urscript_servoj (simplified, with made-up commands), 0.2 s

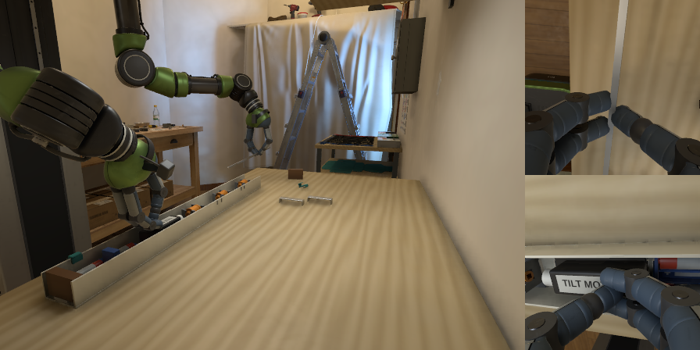R joints 4 -4 82 57 -87 78, 414 -110 49, 0 30 -96, 0 -96 -30, 0, tips 0 0 142, 12 -1 144, -12 -1 144. L joints 52 -5 95 34 -66 121, 361 495 87, 0 0 -100, 100 1 0, 0, tips 0 8 144, 12 -8 146, -12 -8 146. Torso joints 826. Base. Camera 781 -494 246, -37 90 -22, 93 38 0
right: servoj([0.0698, -0.0734, 1.4272, 0.9980, -1.5132, 1.3529])
right: rq_move(255)
right: set_thumb([0.000, 0.000, 0.142])
right: set_index([0.012, -0.001, 0.144])
right: set_middle([-0.012, -0.001, 0.144])
left: servoj([0.9145, -0.0945, 1.6573, 0.5865, -1.1531, 2.1071])
left: rq_move(255)
left: set_thumb([0.000, 0.008, 0.144])
left: set_index([0.012, -0.008, 0.146])
left: set_middle([-0.012, -0.008, 0.146])
set_torso([0.826])
set_base([0.000, 0.000, 0.0000])

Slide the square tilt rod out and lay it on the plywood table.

right: servoj([0.0631, -0.0671, 1.3988, 0.9930, -1.4954, 1.3426])
right: set_thumb([0.000, 0.018, 0.131])
right: set_index([0.012, -0.014, 0.137])
right: set_middle([-0.012, -0.015, 0.137])
left: servoj([0.8983, -0.1590, 1.6460, 0.5998, -1.0853, 2.0770])
left: set_thumb([0.000, -0.014, 0.131])
left: set_index([0.012, 0.011, 0.136])
left: set_middle([-0.012, 0.012, 0.135])
set_base([0.000, 0.000, -0.0001])
